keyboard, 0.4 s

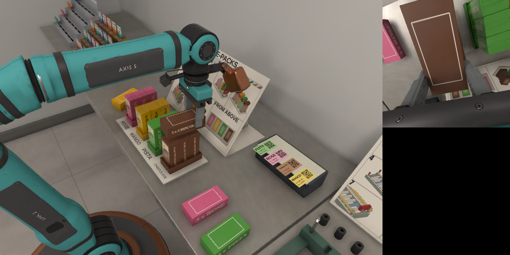R 7 502 646, -5 100 -3, -48 0 88, 55. Base. Camera 694, 0 64 77, 100 0 0

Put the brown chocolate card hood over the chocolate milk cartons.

> a7 f22 w8 q3 x3
